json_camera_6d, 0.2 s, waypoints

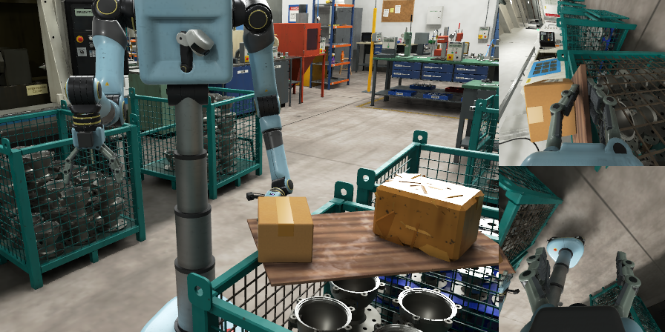R -391 40 1136, 0 95 31, -99 4 -12, 104. L 36 188 1518, -38 48 -79, 9 87 49, 10. Camera 1489, 0 -95 -31
{"right": {"position": [-0.391, 0.040, 1.136], "rotation": [0.129, 0.307, -0.943, -0.992, 0.040, -0.123], "gripper": 0.104}, "left": {"position": [0.036, 0.188, 1.518], "rotation": [-0.920, -0.120, 0.374, 0.086, 0.868, 0.489], "gripper": 0.010}}

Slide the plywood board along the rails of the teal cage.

{"right": {"position": [-0.393, 0.040, 1.136], "rotation": [0.129, 0.307, -0.943, -0.992, 0.042, -0.122], "gripper": 0.104}, "left": {"position": [0.015, 0.191, 1.516], "rotation": [-0.903, -0.140, 0.407, 0.089, 0.864, 0.495], "gripper": 0.000}}
